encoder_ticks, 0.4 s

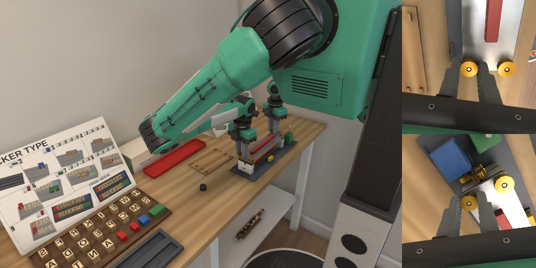R joints -16 21 -8 121 18 -101 129, 341 -285 90, 0 0 -100, -94 35 0, 22. L joints 47 15 -96 105 45 -85 -5, 341 -35 90, 0 0 -100, -99 17 0, 22. Torso joints 852. Base. Camera -172 723 694, 61 -63 -49, -74 -67 -5
1871,2287,1952,3426,2253,896,3511,22,2580,2219,950,3244,2559,1076,1989,22,852,0,0,2048

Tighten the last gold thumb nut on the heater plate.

1870,2279,1959,3426,2246,894,3527,13,2586,2219,943,3246,2563,1079,1960,13,852,0,0,2048
